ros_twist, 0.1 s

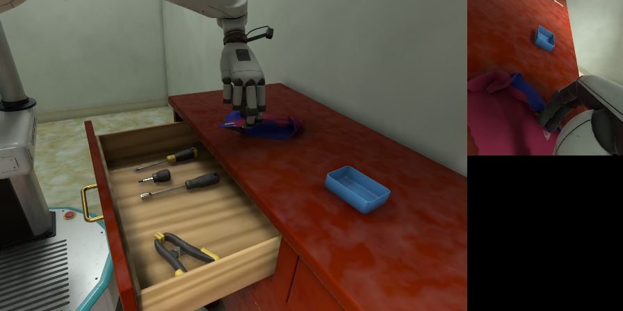R 215 719 781, 2 0 -100, 97 -23 2, 58, tips 21 25 176, 33 103 178, 9 107 177, -14 57 94, -30 56 85. Camera 851 318 1111, -74 42 -52, 47 88 5

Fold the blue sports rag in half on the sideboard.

twist: {linear: {x: 0.015, y: -0.015, z: 0.005}, angular: {x: 0.00, y: 0.00, z: 0.00}}
gripper: {position: 0.075}
thumb: {thumb_x: 0.001, thumb_y: -0.020, thumb_z: -0.004}
index: {index_x: 0.000, index_y: 0.019, index_z: 0.000}
middle: {middle_x: 0.000, middle_y: 0.024, middle_z: -0.001}
ring: {ring_x: 0.000, ring_y: 0.000, ring_z: 0.000}
little: {little_x: 0.000, little_y: 0.000, little_z: 0.000}
